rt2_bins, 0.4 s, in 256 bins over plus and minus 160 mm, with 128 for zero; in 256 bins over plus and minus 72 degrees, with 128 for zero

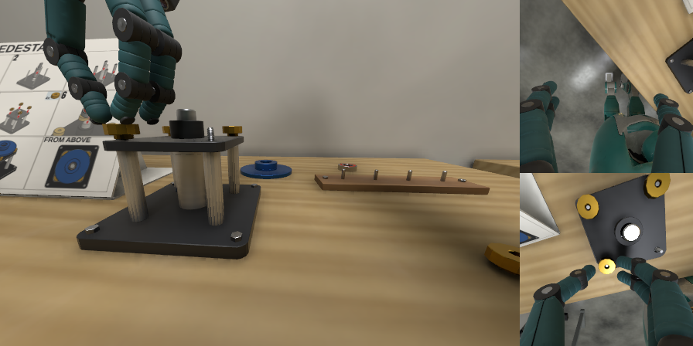R 370 -69 121, 0 0 -100, -85 -53 0, 29, tips 0 -24 146, 12 22 147, -12 22 147. L 330 149 178, 0 0 -100, 0 -100 0, 126, tips 0 75 145, 12 -74 147, -12 -74 147. Base. Camera 170 -60 102, 74 -62 -26, -65 -76 0

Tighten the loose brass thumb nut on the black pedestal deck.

0 127 128 128 128 128 219 197 128 128 128 128 128 128 128 128 128 128 128 128 128 128 128 0 128 128 128 128 128 128 128 128 128 128 128 128
